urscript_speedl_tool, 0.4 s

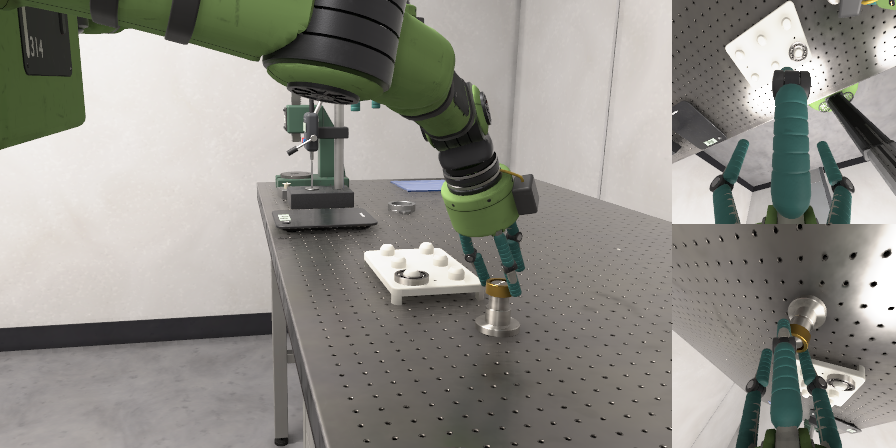R 216 239 745, 38 88 28, -71 47 -52, 40. L 72 41 914, 0 100 0, 17 0 -99, 102. Camera 310, 0 23 97, 100 0 0

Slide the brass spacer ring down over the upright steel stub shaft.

speedl(in_tool([0.001, 0.013, 0.027, 0.00, 0.00, 0.00]), a=5) # right
rq_move(182) # right
speedl(in_tool([0.000, 0.000, 0.000, 0.00, 0.00, 0.00]), a=5) # left
rq_move(0) # left
